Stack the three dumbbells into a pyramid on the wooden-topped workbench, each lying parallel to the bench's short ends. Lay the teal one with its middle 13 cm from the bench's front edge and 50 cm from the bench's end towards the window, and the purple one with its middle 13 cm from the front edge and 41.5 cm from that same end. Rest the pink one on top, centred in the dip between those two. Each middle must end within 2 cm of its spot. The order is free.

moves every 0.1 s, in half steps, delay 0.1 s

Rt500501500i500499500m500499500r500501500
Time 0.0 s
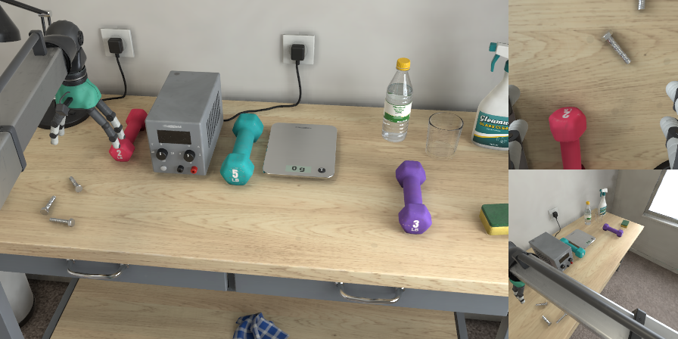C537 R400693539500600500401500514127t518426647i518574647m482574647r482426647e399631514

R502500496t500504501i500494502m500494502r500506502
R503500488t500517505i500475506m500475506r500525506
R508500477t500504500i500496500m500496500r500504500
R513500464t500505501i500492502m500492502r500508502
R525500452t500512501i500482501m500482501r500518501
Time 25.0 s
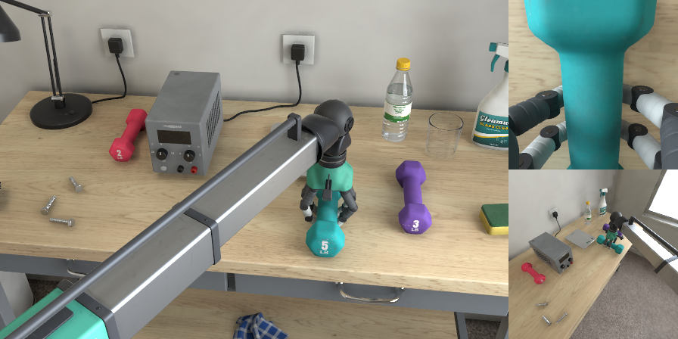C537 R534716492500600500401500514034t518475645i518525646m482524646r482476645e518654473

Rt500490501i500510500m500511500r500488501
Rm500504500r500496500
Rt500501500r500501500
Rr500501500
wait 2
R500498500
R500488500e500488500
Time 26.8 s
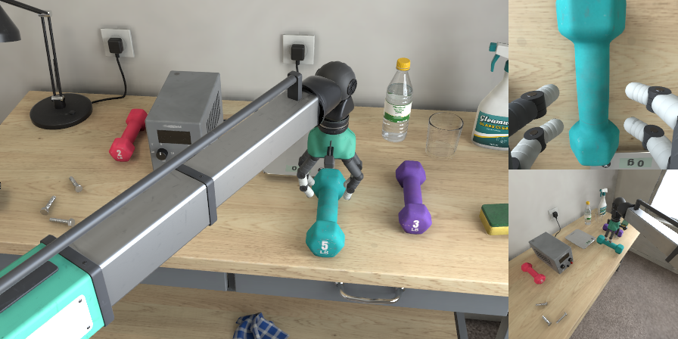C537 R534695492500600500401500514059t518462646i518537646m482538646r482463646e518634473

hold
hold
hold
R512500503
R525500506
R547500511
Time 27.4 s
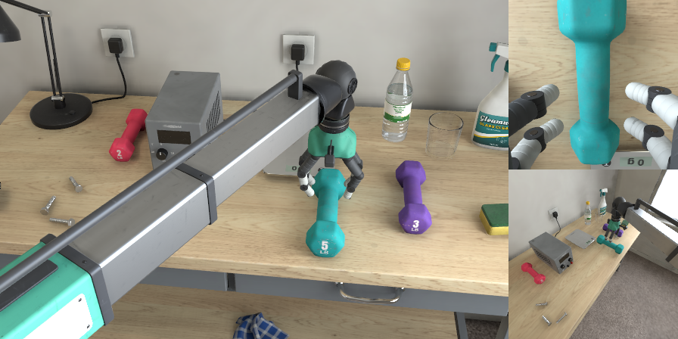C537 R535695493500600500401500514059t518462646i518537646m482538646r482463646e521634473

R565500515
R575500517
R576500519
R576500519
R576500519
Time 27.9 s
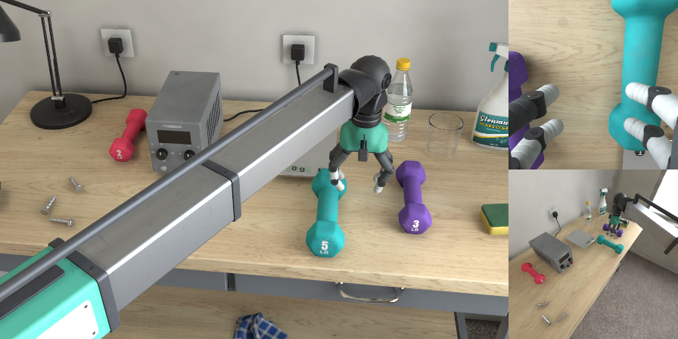C537 R554695497499600500401499514059t518462646i518537646m482538646r482463646e540634479

R576500519
R577500518
R575500517
R571500517
R553500514
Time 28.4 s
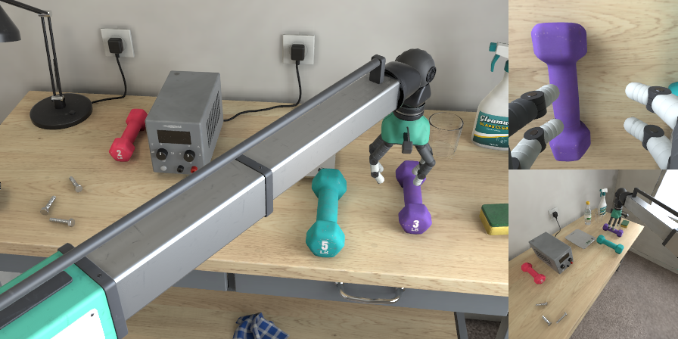C537 R575695502499600500401499514059t518462646i518537646m482538646r482463646e560634485

R534500508
R514500504
hold
hold
hold
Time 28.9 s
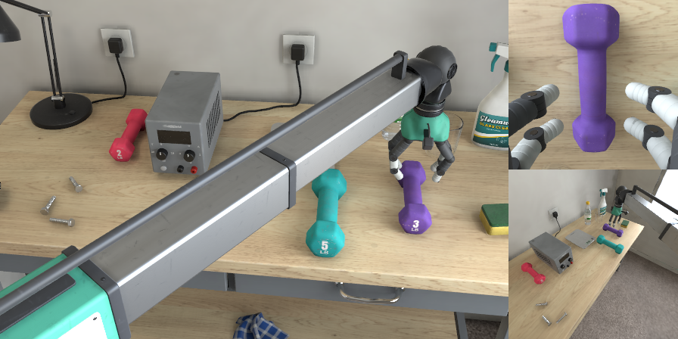C537 R581695504500600500401500514059t518462646i518537646m482538646r482463646e564634486

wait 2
R500502500
hold
R500504500
hold
R500504500
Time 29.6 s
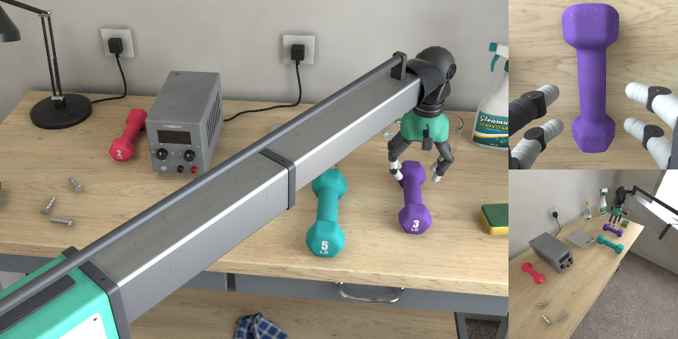C537 R581696504500600500401500514059t518462646i518537646m482538646r482463646e564635486

R500504500
R500506500
R500506500
R500506500
R500506500
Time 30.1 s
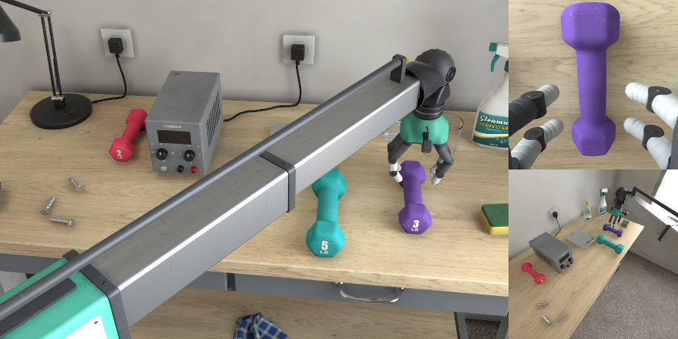C537 R581697504500600500401500514059t518462646i518537646m482538646r482463646e564636486

R500508500
R500508500
R500508500
R500508500
R500508500
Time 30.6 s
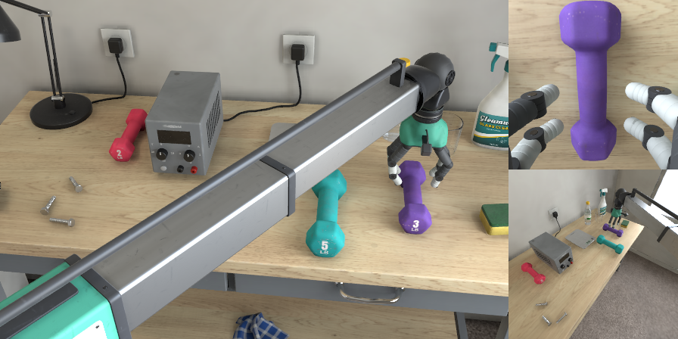C537 R581699504500600500401500514059t518462646i518537646m482538646r482463646e564638486

R500510500
R500510500
R500510500
R500510500
R500510500
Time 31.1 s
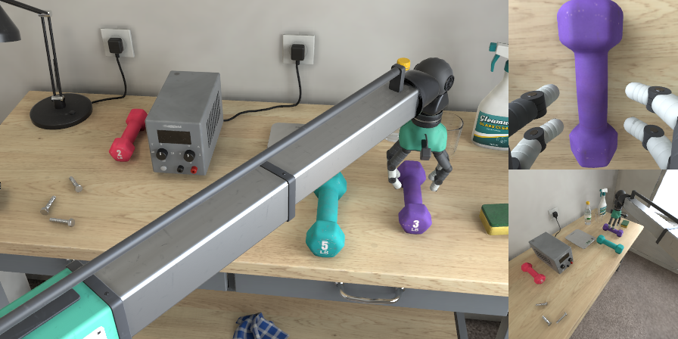C537 R581702504500600500401500514059t518462646i518537646m482538646r482463646e564641486

R500510500
R500510500
R500510500
R500510500
R500512500
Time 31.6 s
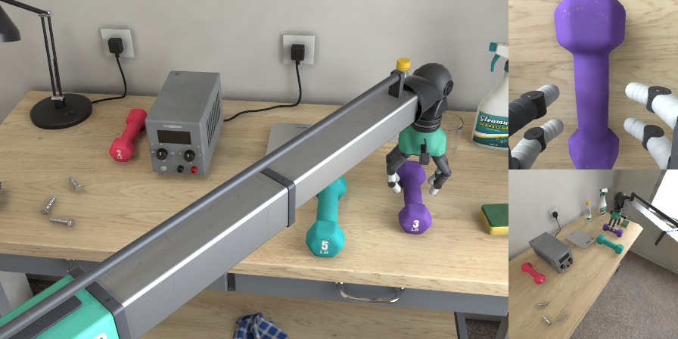C537 R581705504500600500401500514059t518462646i518537646m482538646r482463646e564644486

R500512500
R500510500
R500510500
R500510500
R500510500
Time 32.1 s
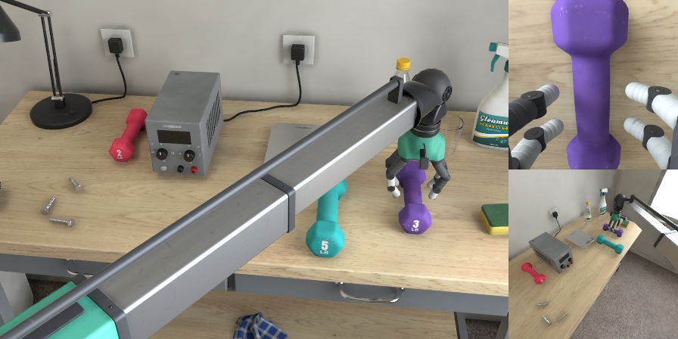C537 R581708504500600500401500514059t518462646i518537646m482538646r482463646e564647486

R500510500
R500510500
R500510500
R500510500
R500510500
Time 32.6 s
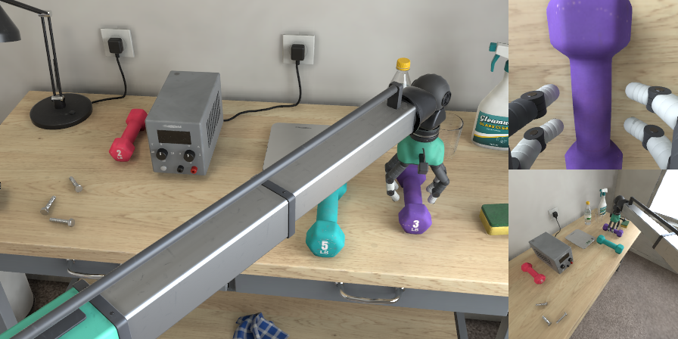C537 R581711504500600500401500514059t518462646i518537646m482538646r482463646e564649486

R500508500
R500508500
R500508500
R500508500
R500506500
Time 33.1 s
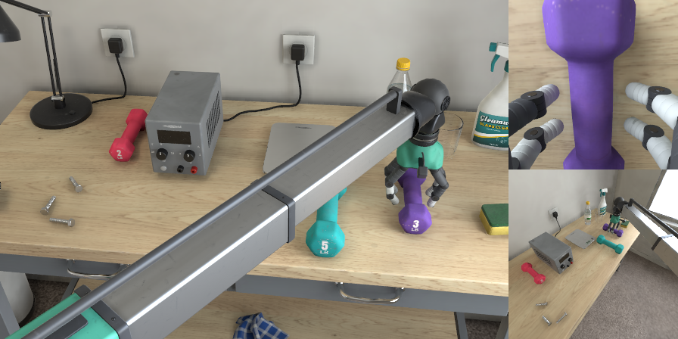C537 R581713504500600500401500514059t518462646i518537646m482538646r482463646e564652486

R500506500
R500506500
R500504500
R500504500
R500504500
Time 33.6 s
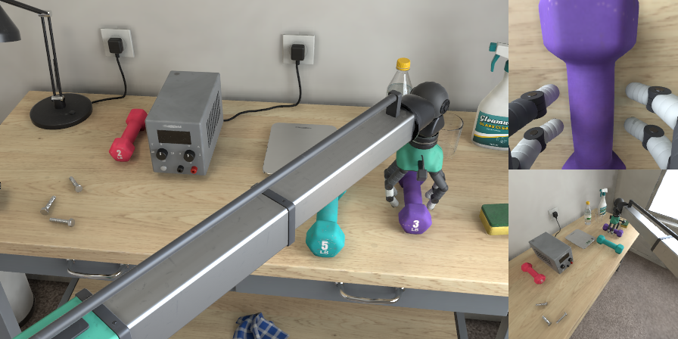C537 R581714504500600500401500514059t518462646i518537646m482538646r482463646e564653486

R500504500
R500502500
R500502500
hold
R500502500
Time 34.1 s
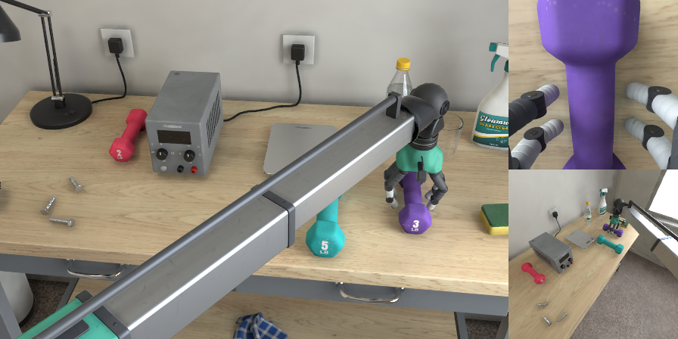C537 R581715504500600500401500514059t518462646i518537646m482538646r482463646e564654486

hold
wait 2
Rt500505500i500495500m500495500r500505500
hold
Rr500505500
Rt500504500i500495500m500495500r500505500
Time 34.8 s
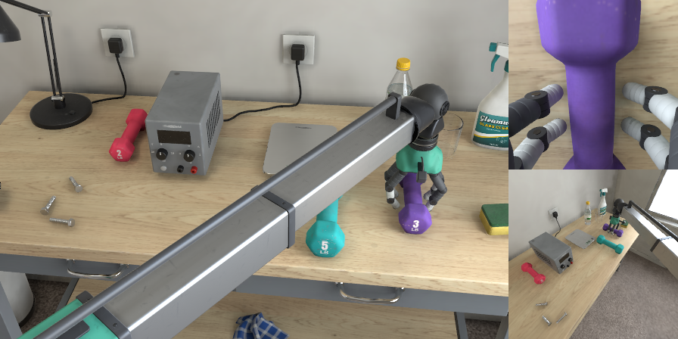C537 R581715504500600500401500514051t518467646i518533646m482533646r482467646e564654486

Rt500504500r500505500
Rt500504500i500496500m500496500r500505500
Rt500504500i500496500m500496500r500505500
Rt500504500i500496500m500496500r500504500
Rt500504500i500496500m500496500r500504500
